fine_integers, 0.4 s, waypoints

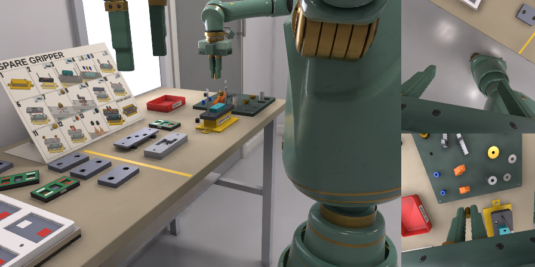R 422 -462 123, 0 -1 -100, -97 26 -1, 11. L 338 334 323, 0 0 -100, 0 -100 0, 110. Base. Camera 118 826 400, 26 -90 -35, -96 -26 -4
42227,-46198,12342,19105,-24931,122,1053,33780,33419,32285,-31410,-16,7,11000,0,0,0

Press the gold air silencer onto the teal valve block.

39479,-34379,14698,19129,-24950,-6,646,33788,33414,32290,-31414,-12,-8,11000,-1,8,-1
